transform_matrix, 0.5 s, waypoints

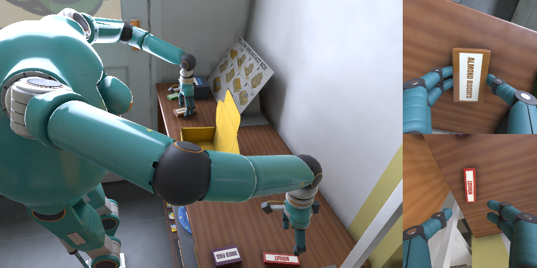R 568 -408 881, 17 -5 -98, 26 97 0, 58, tips 0 -38 145, 12 37 147, -12 37 147. L 432 355 781, -1 0 -100, -24 97 1, 49, tips 0 33 145, 12 -33 146, -12 -33 146. Base. Camera 188 -774 1533, 23 76 -61, 97 -22 8
right matrix: -0.951 0.257 0.171 0.568 0.253 0.966 -0.045 -0.408 -0.177 0.000 -0.984 0.881; gripper: 0.058; thumb: 0.000 -0.038 0.145; index: 0.012 0.037 0.147; middle: -0.012 0.037 0.147
left matrix: -0.970 -0.244 -0.006 0.432 -0.244 0.970 0.005 0.355 0.005 0.006 -1.000 0.781; gripper: 0.049; thumb: 0.000 0.033 0.145; index: 0.012 -0.033 0.146; middle: -0.012 -0.033 0.146
base: 0.000 0.000 0.000

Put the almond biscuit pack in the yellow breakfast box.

right matrix: -0.951 0.257 0.171 0.568 0.253 0.966 -0.045 -0.408 -0.176 0.000 -0.984 0.881
left matrix: -0.975 -0.223 -0.002 0.431 -0.223 0.975 0.005 0.349 0.001 0.006 -1.000 0.873; gripper: 0.035; thumb: 0.000 0.018 0.141; index: 0.012 -0.020 0.144; middle: -0.012 -0.021 0.144
